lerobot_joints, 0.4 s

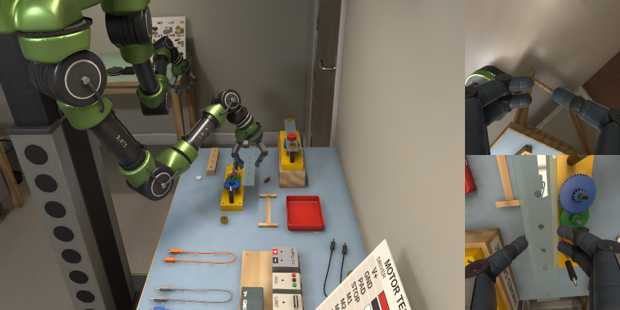R joints -53 18 97 -30 -89 -134, 431 164 118, -2 0 -100, -100 -1 2, 36, tips 0 -27 145, 12 26 147, -12 26 147. L joints 95 22 94 35 -95 127, 100 759 142, 0 0 -100, 85 53 0, 22, tips 0 20 130, 12 -19 130, -12 -19 131. Torso joints 596. Base. Camera 499 -1005 851, -9 85 -51, 100 7 -5
{"right_j1.pos": -53.4, "right_j2.pos": 17.7, "right_j3.pos": 97.4, "right_j4.pos": -29.9, "right_j5.pos": -89.2, "right_j6.pos": -133.8, "right_grip.pos": 28, "right_thumb_x.pos": 0.0, "right_thumb_y.pos": -26.7, "right_thumb_z.pos": 145.2, "right_index_x.pos": 11.5, "right_index_y.pos": 26.3, "right_index_z.pos": 146.5, "right_middle_x.pos": -11.5, "right_middle_y.pos": 25.9, "right_middle_z.pos": 146.7, "left_j1.pos": 94.7, "left_j2.pos": 22.4, "left_j3.pos": 94.3, "left_j4.pos": 35.1, "left_j5.pos": -94.8, "left_j6.pos": 127.2, "left_grip.pos": 17, "left_thumb_x.pos": 0.0, "left_thumb_y.pos": 20.2, "left_thumb_z.pos": 129.6, "left_index_x.pos": 11.5, "left_index_y.pos": -18.6, "left_index_z.pos": 130.2, "left_middle_x.pos": -11.5, "left_middle_y.pos": -19.0, "left_middle_z.pos": 130.6, "t1.pos": 596.4, "forward.pos": 0.0, "left.pos": 0.0, "turn_left.pos": 0.0}

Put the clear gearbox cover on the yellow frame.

{"right_j1.pos": -56.0, "right_j2.pos": 16.7, "right_j3.pos": 98.7, "right_j4.pos": -31.0, "right_j5.pos": -90.7, "right_j6.pos": -131.9, "right_grip.pos": 17, "right_thumb_x.pos": 0.0, "right_thumb_y.pos": -19.1, "right_thumb_z.pos": 143.5, "right_index_x.pos": 11.5, "right_index_y.pos": 20.6, "right_index_z.pos": 145.4, "right_middle_x.pos": -11.5, "right_middle_y.pos": 19.3, "right_middle_z.pos": 145.3, "left_j1.pos": 94.7, "left_j2.pos": 22.4, "left_j3.pos": 94.3, "left_j4.pos": 35.1, "left_j5.pos": -94.8, "left_j6.pos": 127.2, "left_grip.pos": 18, "left_thumb_x.pos": 0.0, "left_thumb_y.pos": 20.3, "left_thumb_z.pos": 129.5, "left_index_x.pos": 11.5, "left_index_y.pos": -18.7, "left_index_z.pos": 130.2, "left_middle_x.pos": -11.5, "left_middle_y.pos": -19.1, "left_middle_z.pos": 130.5, "t1.pos": 596.5, "forward.pos": 0.0, "left.pos": 0.0, "turn_left.pos": 0.0}
